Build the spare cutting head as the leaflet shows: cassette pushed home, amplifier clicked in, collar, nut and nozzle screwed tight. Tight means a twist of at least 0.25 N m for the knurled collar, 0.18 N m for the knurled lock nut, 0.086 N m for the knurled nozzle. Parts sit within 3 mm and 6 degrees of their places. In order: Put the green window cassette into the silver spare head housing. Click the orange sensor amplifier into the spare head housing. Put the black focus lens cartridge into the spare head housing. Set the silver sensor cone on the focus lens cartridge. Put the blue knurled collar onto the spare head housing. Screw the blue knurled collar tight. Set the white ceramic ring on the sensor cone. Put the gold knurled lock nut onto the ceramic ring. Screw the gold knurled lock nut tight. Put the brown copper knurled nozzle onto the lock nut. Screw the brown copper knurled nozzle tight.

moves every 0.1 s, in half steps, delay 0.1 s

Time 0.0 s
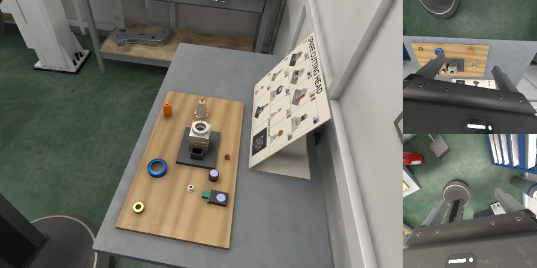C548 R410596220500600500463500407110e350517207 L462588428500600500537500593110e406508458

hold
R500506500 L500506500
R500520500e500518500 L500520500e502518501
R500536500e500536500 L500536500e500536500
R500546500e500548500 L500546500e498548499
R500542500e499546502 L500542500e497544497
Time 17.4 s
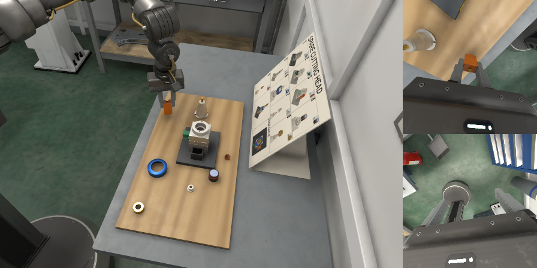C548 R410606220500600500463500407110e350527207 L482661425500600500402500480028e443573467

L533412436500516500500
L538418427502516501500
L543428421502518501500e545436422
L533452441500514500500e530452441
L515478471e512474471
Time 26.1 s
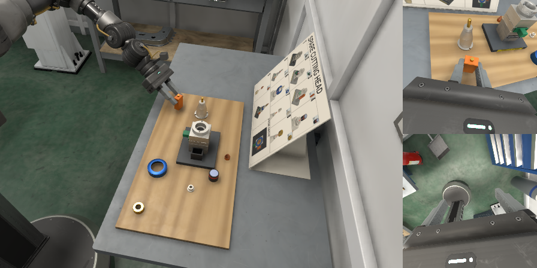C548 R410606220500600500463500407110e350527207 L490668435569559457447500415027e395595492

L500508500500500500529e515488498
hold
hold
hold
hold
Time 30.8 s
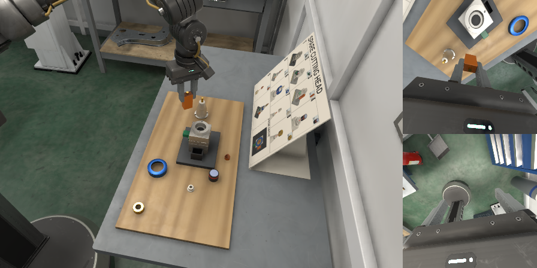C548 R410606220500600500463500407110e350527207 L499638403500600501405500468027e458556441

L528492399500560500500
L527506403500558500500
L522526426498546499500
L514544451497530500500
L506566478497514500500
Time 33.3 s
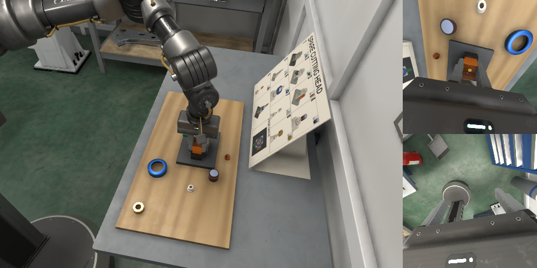C548 R410606220500600500463500407110e350527207 L506665378500600500402500519027e469570420

L500522500
L500522500499500502500
hold
hold
hold
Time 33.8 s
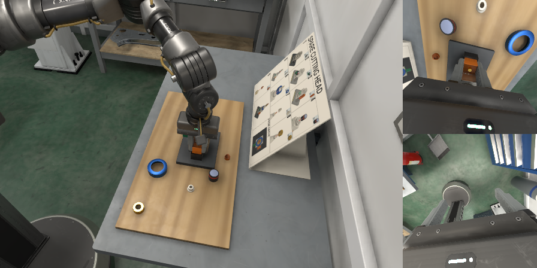C548 R409606220500600500463500407110e350527207 L506665378501600500402501519027e469571420

L500512500
L500504500
L500500500
L500496500
L500494500
hold
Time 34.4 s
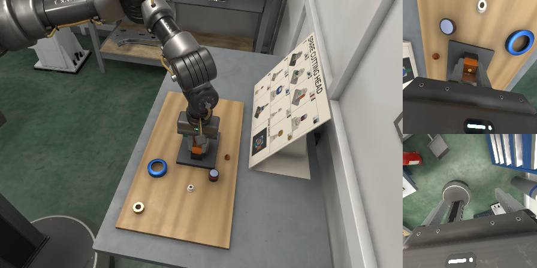C548 R410606220500600500463500407110e350527207 L506665378500600500402500519027e469571421

hold
L500496500
L500498500500500500517
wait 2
L500500500
L500502500
hold
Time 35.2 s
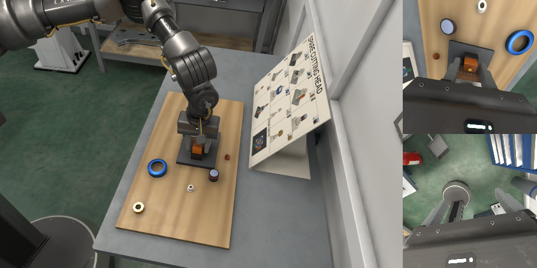C548 R410606220500600500463500407110e350527207 L507664378501600500402501519044e469570421

hold
hold
L501482498e498484496
L502466494e497472492
L513458479
L523464465
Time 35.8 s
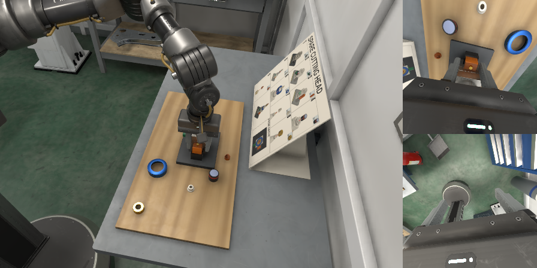C548 R410606220500600500463500407110e350527207 L507661378500600500402500519044e469567419

L539482444
L548506430500500500508
L545534433
L538550448500500500500
L521552473
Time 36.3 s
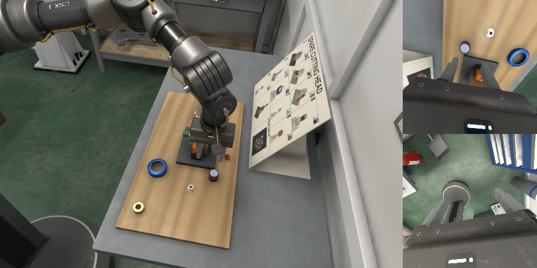C548 R410607220500600500463500407110e350527207 L517661363500600500402500519052e472571399

L509542489
L501524498
hold
L500500500
hold
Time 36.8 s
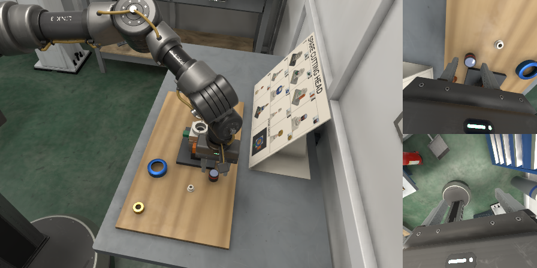C548 R410606220500600500463500407110e350527207 L519668361500600500402500519052e472576396

hold
L499510502
L499520502
L499526502
L500522500
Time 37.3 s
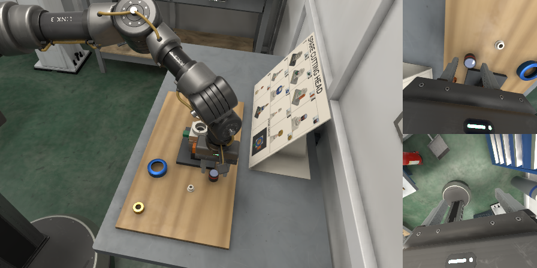C548 R410606220500600500463500407110e350527207 L519671361500600500402500519052e473578396

L500514500
hold
hold
L500498500500500500469
hold
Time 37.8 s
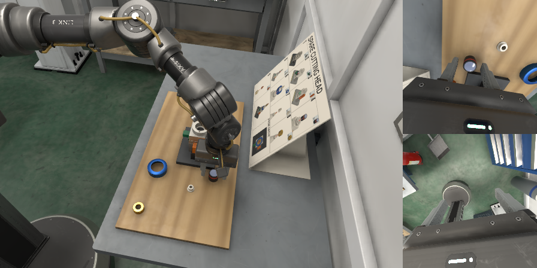C548 R410606220500600500463500407110e350527207 L519673361500600500402500519052e473579395

L500500500
hold
hold
hold
L500500500500500500492
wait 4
L499480502
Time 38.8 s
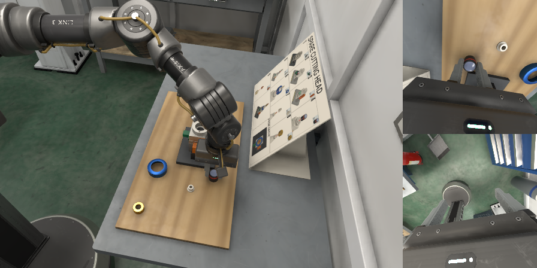C548 R410606220500600500463500407110e350527207 L519673361500600500402500519029e473579395

L499456504
L496422510
L490404523
L483400541
L477408560
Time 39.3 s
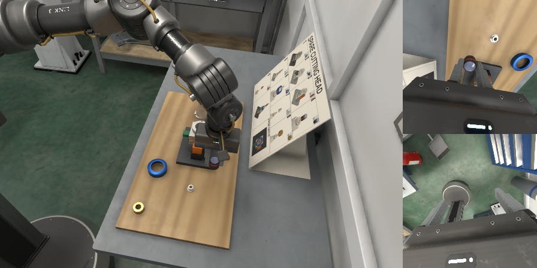C548 R410607220500600500463500407110e350527207 L517655365501600500402501519029e471566403

L472426577
L469442590
L466466590
L468484581
L479504554
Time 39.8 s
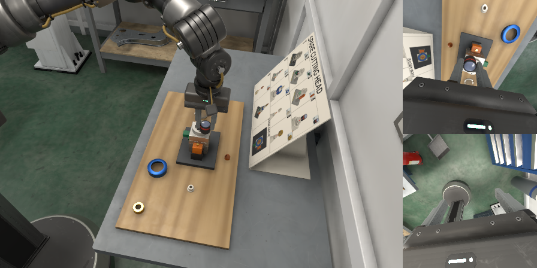C548 R410606220500600500463500407110e350527207 L510642385501600500402501519029e465557425

L492514527
L498512509
hold
hold
hold
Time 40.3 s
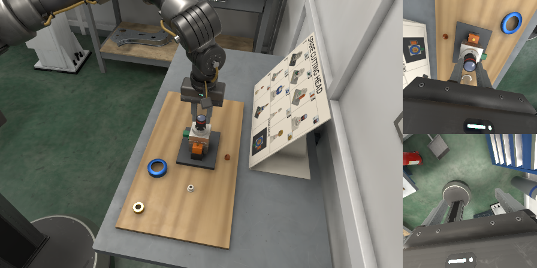C548 R410607220500600500463500407110e350527207 L508644389500600500402500519029e464558428

L500500500
L500504500
L500510500
L500514500
L500516500
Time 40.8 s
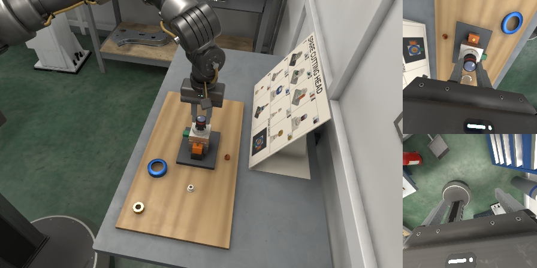C548 R410606220500600500463500407110e350527207 L508646389500600500402500519029e464559428

L500516500
L500516500
L498514499
L498512499
L500508500
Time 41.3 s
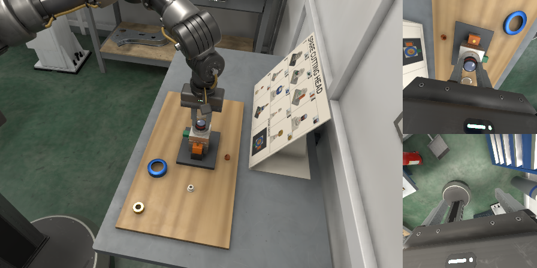C548 R410606220500600500463500407110e350527207 L508650389500600500402500519029e465561428

hold
hold
L499502502500500500515
hold
hold
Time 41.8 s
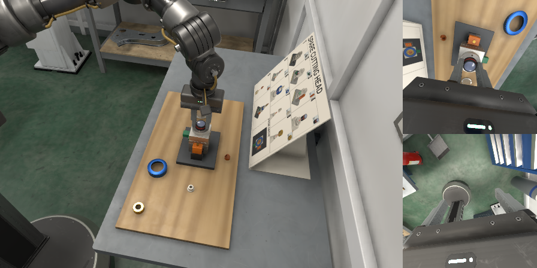C548 R410606220500600500463500407110e350527207 L508650389500600500402500519043e465562428

hold
L500492500500498500500
L500484503500494500500
L501478517500480500500
L502480540500458500500
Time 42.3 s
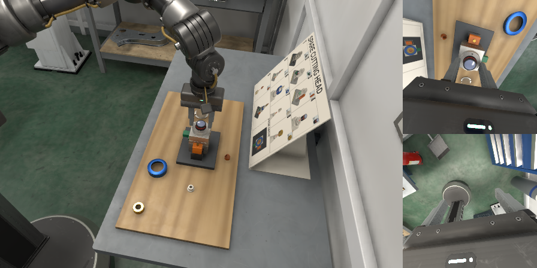C548 R410607220500600500463500407110e350527207 L508648390500600500401500513044e464561429

L504488562500434500500
L505498579500414500500
L504508589500402500540e481514552
L504516592500396500540
L506526590500396500540
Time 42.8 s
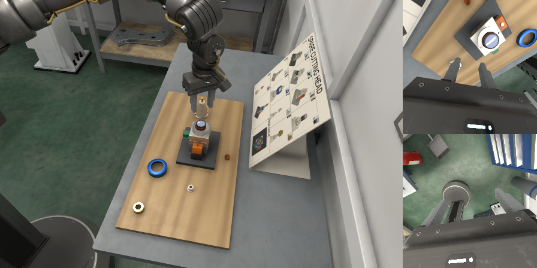C548 R410606220500600500463500407110e350527207 L510648409500600500418500443052e460564442

L506538590500396500540
L505552582500410500530
L503564566500428500500
L503562542501454498500
L501552520503476500500
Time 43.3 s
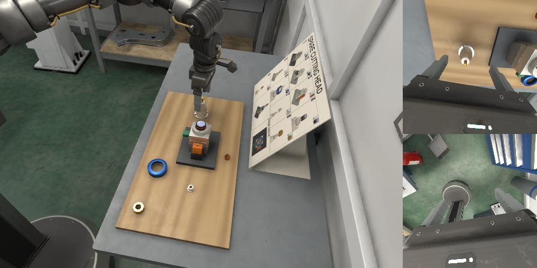C548 R410606220500600500463500407110e350527207 L511661428500600500474500403096e457574450

L502534504
L498516499
hold
hold
hold
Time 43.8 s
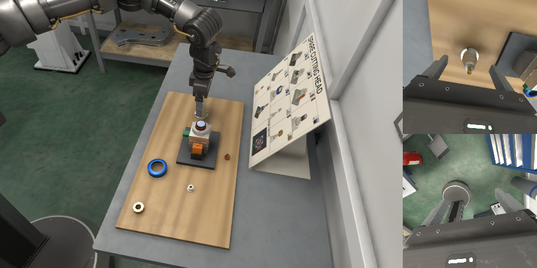C548 R410606220500600500463500407110e350527207 L511665428500600501478501403096e458577450

L500512500498500499466
L500524500
L499532502
L502532501500500500500
L500532500
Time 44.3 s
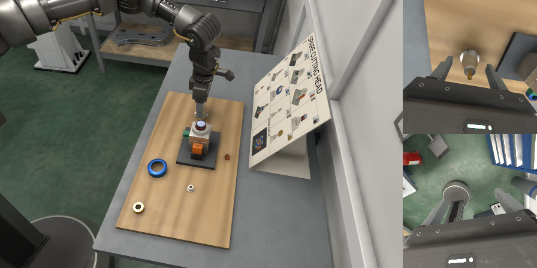C548 R410606220500600500463500407110e350527207 L511671428500600500478500403063e458580450

L500528500
L500516500
hold
L500500500
L500500500500500500467
hold
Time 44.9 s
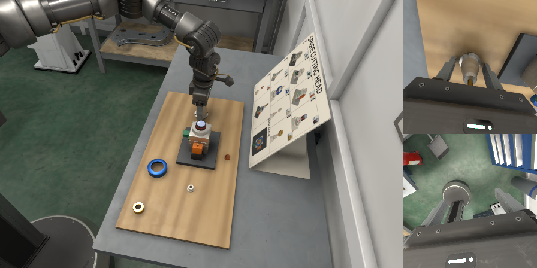C548 R410606220500600500463500407110e350527207 L511675428500600500478500403062e458582449

hold
hold
hold
hold
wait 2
L498478499500498500500
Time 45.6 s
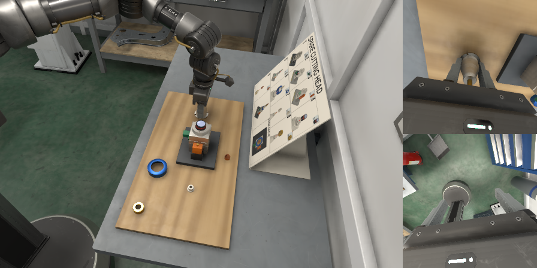C548 R410606220500600500463500407110e350527207 L511675428500600500478500403038e459582449

L498454493500496500500
L497426479500484500500e497456497
L496410462500470500500e501454490
L498404442500454500500e506448478
L496410429500442500500e509438465
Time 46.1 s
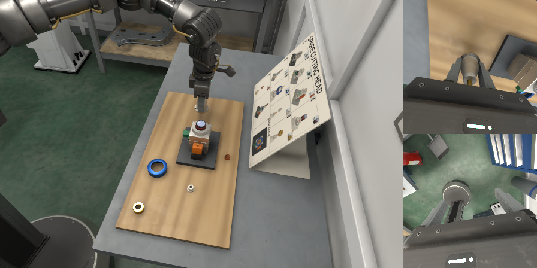C548 R410606220500600500463500407110e350527207 L511660423501600500492500400038e458572448

L495420418500432503500e513436452
L496428411499426502500e514440445
L494438404500420500500e515444438
L494450404500420500500e516456437
L494470412500426500500e516472442
